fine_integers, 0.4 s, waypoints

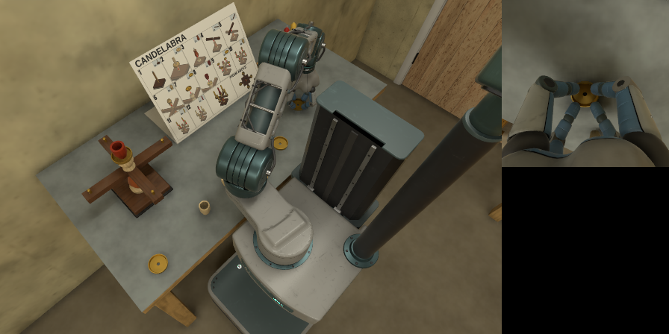R -392 -321 23, 0 0 -100, -100 9 0, 34, tips 0 -27 155, 26 0 155, 0 26 155, -27 0 155. Base. Camera 330 137 938, -37 -36 -86, -71 71 1
-39196,-32095,2342,21219,-23151,-22,3391,0,-2705,15528,2592,0,15546,0,2586,15505,-2684,0,15527,0,0,0

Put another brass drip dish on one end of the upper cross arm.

-38625,-32341,3886,21243,-23171,-21,1900,0,-2253,15346,1643,0,15149,0,1744,15197,-1737,0,15133,6,-3,-4
